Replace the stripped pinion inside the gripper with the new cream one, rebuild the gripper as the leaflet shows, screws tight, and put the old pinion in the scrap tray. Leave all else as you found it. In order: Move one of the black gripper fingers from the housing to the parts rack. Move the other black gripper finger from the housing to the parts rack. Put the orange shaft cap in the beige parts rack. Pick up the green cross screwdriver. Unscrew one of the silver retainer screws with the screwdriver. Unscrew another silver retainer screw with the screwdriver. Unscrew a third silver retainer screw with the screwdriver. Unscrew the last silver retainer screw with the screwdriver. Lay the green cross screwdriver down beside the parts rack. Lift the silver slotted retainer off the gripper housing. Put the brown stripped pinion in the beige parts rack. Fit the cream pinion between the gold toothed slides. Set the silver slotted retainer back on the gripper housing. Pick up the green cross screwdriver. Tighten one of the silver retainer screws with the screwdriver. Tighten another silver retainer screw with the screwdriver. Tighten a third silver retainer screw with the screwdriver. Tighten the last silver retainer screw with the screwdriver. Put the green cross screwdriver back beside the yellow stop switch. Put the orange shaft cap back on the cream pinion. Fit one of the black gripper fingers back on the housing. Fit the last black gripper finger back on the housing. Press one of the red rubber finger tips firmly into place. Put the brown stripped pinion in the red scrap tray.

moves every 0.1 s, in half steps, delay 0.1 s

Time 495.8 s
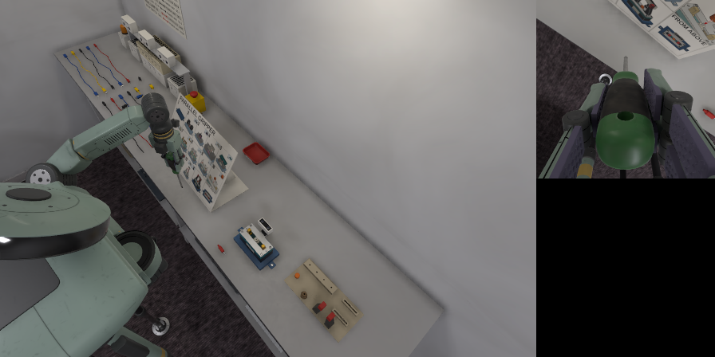C554 R423713421500600500597500475030e350685380

B503532500
B504534500
B504537500
B504539500
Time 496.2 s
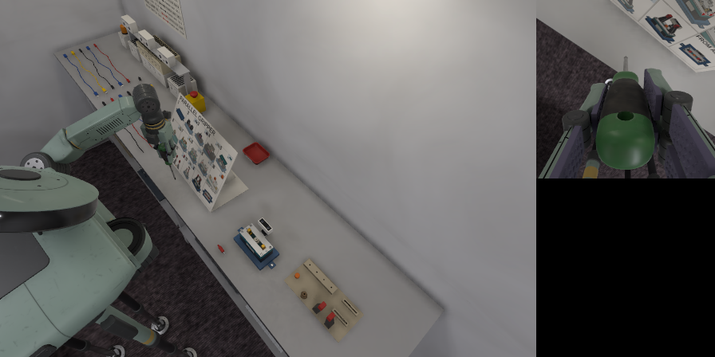C554 R414713431500600500597500475030e341685390

B504541500
B505543500
B505545500
R499500502 B505545500
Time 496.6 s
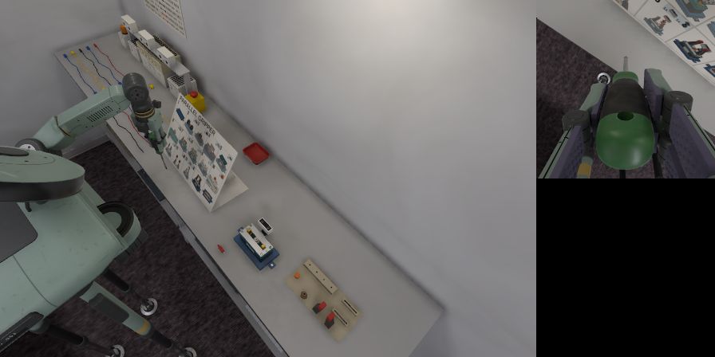C554 R402713445500600500597500475030e330685403

B505545500
B505546500
B505546500
B505547500
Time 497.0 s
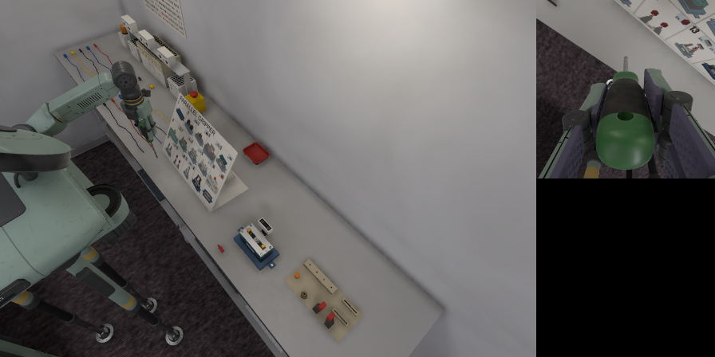C554 R390713460500600500597500475030e318685418

B505545500
B505544500
B505542500
B505542500
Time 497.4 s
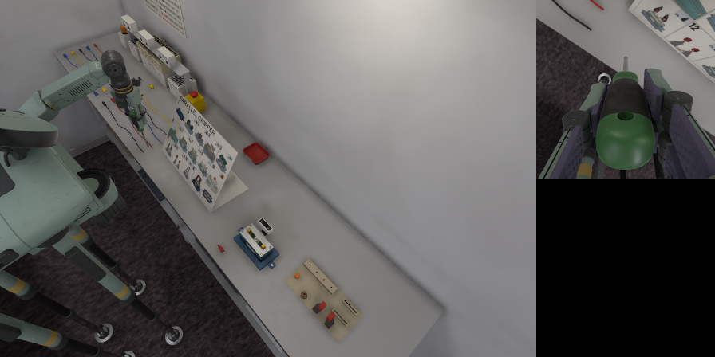C554 R378713474500600500597500475030e305685432

B505539500
B504536500
B504534500
B503532500
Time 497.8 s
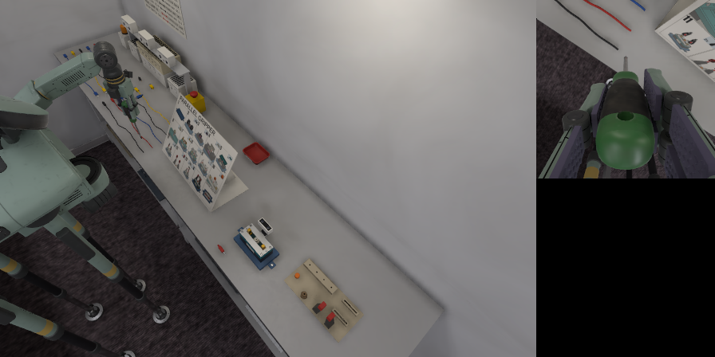C554 R367713486500600500597500475030e295685445

B503528500
B503525500
B502521500
B502518500
